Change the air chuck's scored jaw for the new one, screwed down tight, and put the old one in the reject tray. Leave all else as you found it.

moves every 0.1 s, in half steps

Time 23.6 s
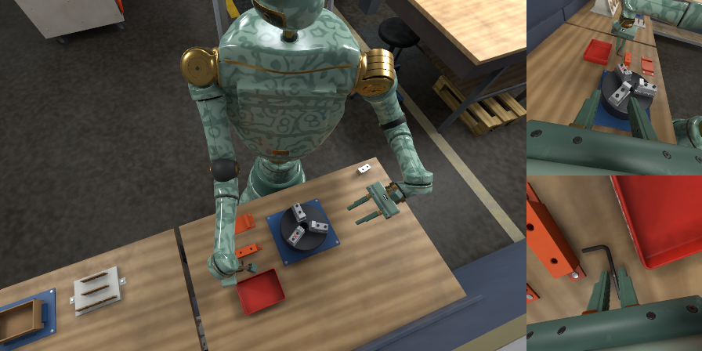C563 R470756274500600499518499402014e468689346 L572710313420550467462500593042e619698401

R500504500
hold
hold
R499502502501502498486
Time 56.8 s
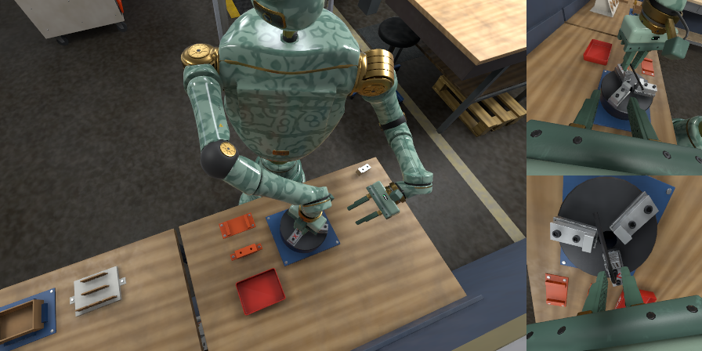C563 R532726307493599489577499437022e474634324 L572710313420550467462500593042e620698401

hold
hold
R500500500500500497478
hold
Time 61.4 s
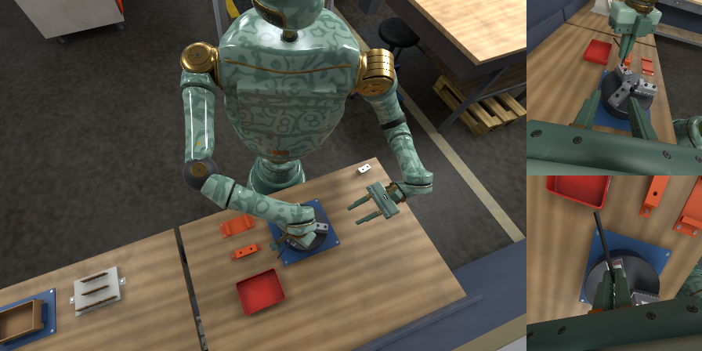C563 R525724298501600500422501563005e458653324 L572710313420550467462500593042e619698401

R500498503
hold
hold
R500502500500504500500
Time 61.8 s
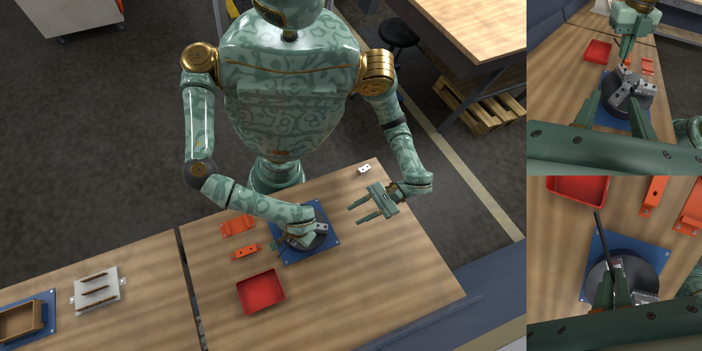C563 R525724298501600500422501563005e458653324 L572710313420550467462500593042e619698401

R500504500500508500500
R499506502500508500500
R499508502
R500508500499498502500
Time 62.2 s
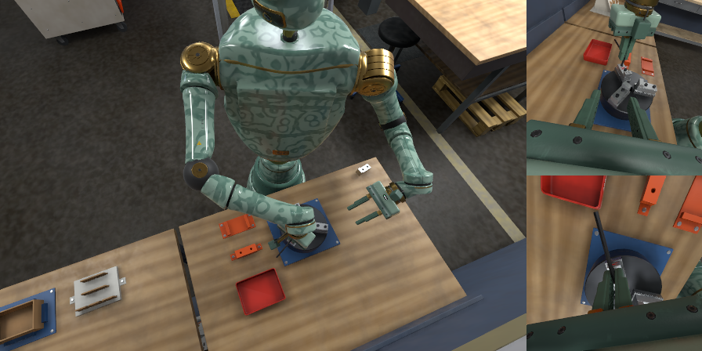C563 R525725299501600500425501566005e458654324 L572710313420550467462500593042e619698401

R500506500499490502500
R500504500498478499500
R501500498498466499500
R503500500500456500500
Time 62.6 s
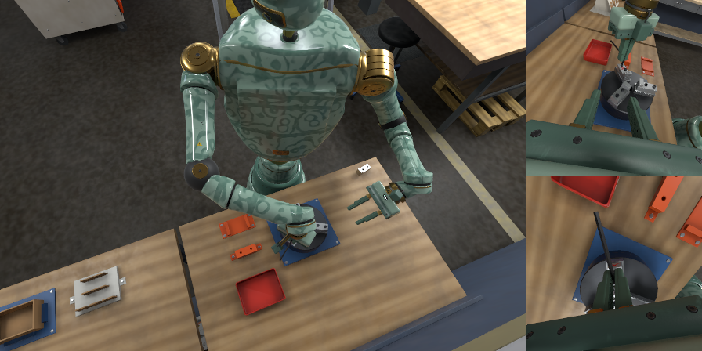C563 R526726298501600499414501550005e458655325 L572710313420550467462500593042e619698401

R504500498500446500500
R504500498500432500500
R506500499500422500500
R504500501500434500500
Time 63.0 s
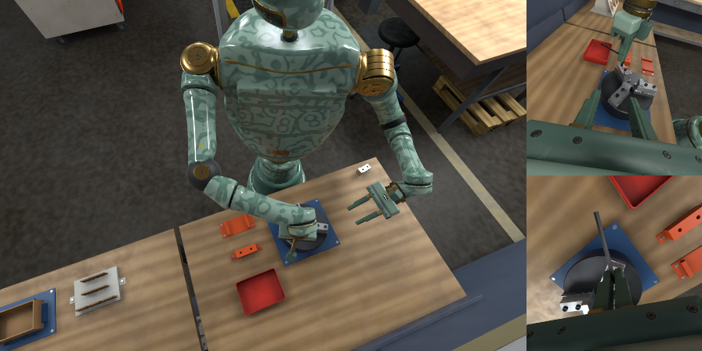C563 R527726298501600500400501502005e459657325 L572710313420550467462500593042e619698401

R503500500498454499500
R502500501498476499500
hold
hold
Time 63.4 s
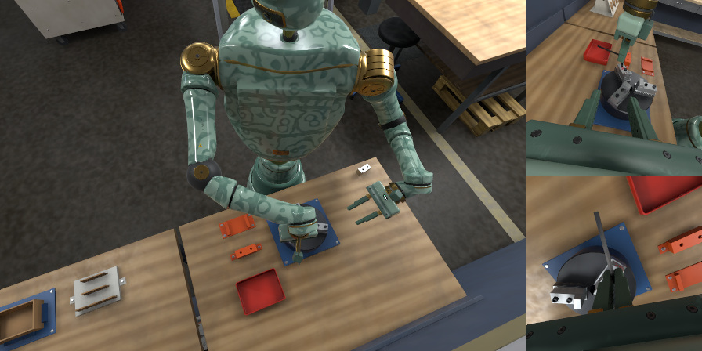C563 R527726298502600499401501486005e459658326 L572710313420550467462500593042e619698401

R500500500500500500517
hold
hold
R500500500
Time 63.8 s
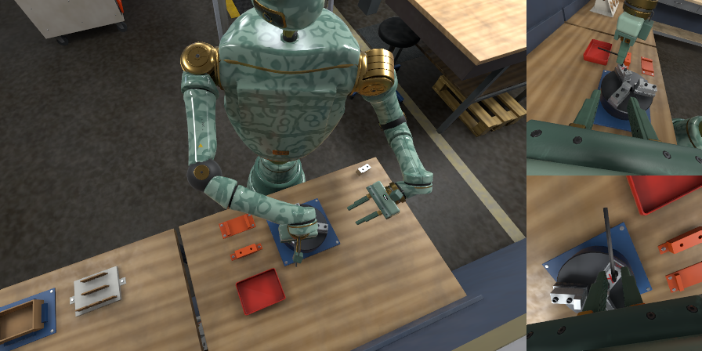C563 R527726298502600499401501486022e459658326 L572710313420550467462500593042e619698401

R500498500
R500490500
R500480500
R497472500
